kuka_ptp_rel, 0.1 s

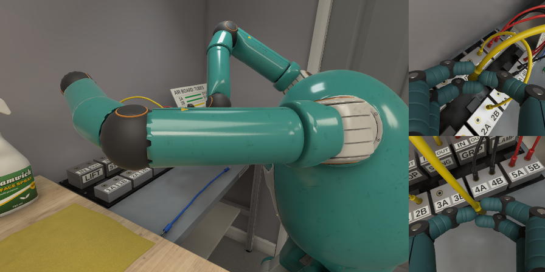R joints 141 30 -114 123 -103 83 65, 451 -70 968, 63 -37 -69, -56 -83 -7, 0, tips 0 -9 130, 12 12 131, -12 5 130. L joints 96 50 -60 70 -62 54 -116, 656 25 1046, 24 -77 -60, -87 -44 22, 0, tips 0 10 130, 12 -10 131, -12 0 126. Torso joints 442. Base. Camera 178 650 1262, 24 -91 -33, -96 -26 3

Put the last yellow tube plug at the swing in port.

R: PTP_REL {A1 -0.31, A2 -2.11, A3 0.33, A4 -2.40, A5 0.72, A6 2.14, A7 5.34}
R: GRIP(0.0)
L: PTP_REL {A1 -1.60, A2 -0.53, A3 -0.08, A4 0.01, A5 -0.42, A6 -1.12, A7 -1.02}
